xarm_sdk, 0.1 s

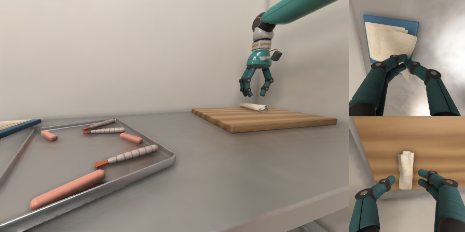R 595 -488 936, 0 0 -100, 10 100 0, 48, tips 0 -34 145, 12 32 147, -12 32 147. L 532 315 907, 33 3 -94, -94 -9 -34, 0, tips 0 3 145, 12 -7 146, -12 -7 147. Base. Head -18 12. Camera 183 -29 957, 93 -30 -21, -31 -95 0
right.set_servo_cartesian([594.8, -488.2, 936.4, 179.8, 0.2, 174.3])
right.set_gripper_position(325)
right.move_thumb(0.0, -33.5, 145.3)
right.move_index(11.5, 31.6, 146.6)
right.move_middle(-11.5, 31.9, 146.7)
left.set_servo_cartesian([532.2, 315.3, 907.3, -160.4, -0.1, -84.6])
left.set_gripper_position(0)
left.move_thumb(0.0, 3.4, 144.8)
left.move_index(11.5, -6.8, 146.5)
left.move_middle(-11.5, -7.5, 146.8)
base.move(0.0, 0.0, 0.0)
head.move(-17.9, 12.0)

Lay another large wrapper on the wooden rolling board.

right.set_servo_cartesian([594.8, -488.2, 936.3, 179.8, 0.2, 174.3])
right.move_thumb(0.0, -32.9, 144.9)
right.move_index(11.5, 31.3, 146.2)
right.move_middle(-11.5, 31.7, 146.6)
left.set_servo_cartesian([538.4, 315.3, 923.2, -161.1, -0.4, -84.5])
left.move_thumb(0.0, -1.7, 142.4)
left.move_index(11.5, -2.1, 144.0)
left.move_middle(-11.5, -1.4, 144.1)
base.move(0.1, -0.1, 0.0)
